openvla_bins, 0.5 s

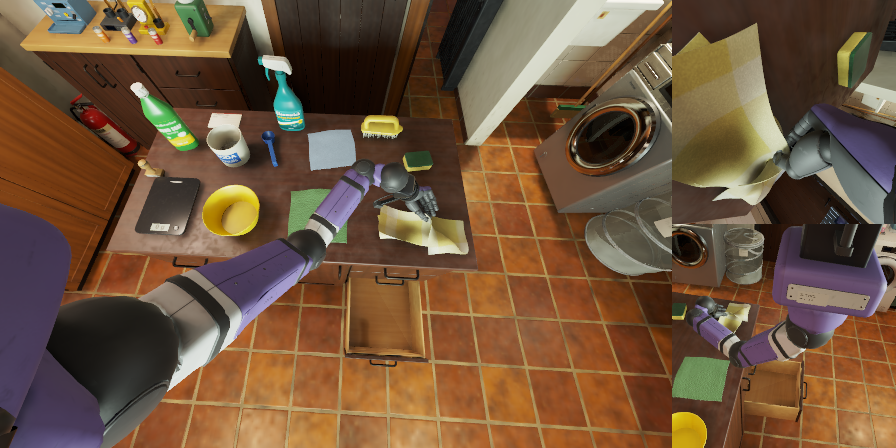R 293 -24 739, 58 76 29, 32 -55 77, 0, tips 15 42 123, 18 52 120, 4 49 123, -13 48 120, -28 49 106. Base. Camera 1308, 0 -36 -93

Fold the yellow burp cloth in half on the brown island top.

125 143 131 122 115 94 0 128 128 128 128 128 128 128 128 128 128 128 128 128 128 128 128 128 128
